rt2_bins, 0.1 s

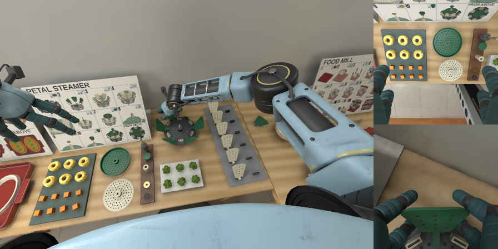R 580 12 54, 39 18 -90, 42 -91 0, 43, tips 18 -30 131, 19 29 131, -19 29 131, -19 -29 131. L 368 323 322, 0 0 -100, 0 -100 0, 112, tips 19 66 131, 19 -66 131, -19 -66 131, -19 66 131. Base. Head -9 57. Camera 123 -9 640, 53 -8 -84, -15 -99 0

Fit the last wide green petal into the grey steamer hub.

0 128 128 128 128 128 128 120 128 128 128 128 128 128 128 128 128 128 128 128 128 128 128 128 128 128 0 128 128 128 128 128 128 128 128 128 128 128 128 128 128 128 128 128
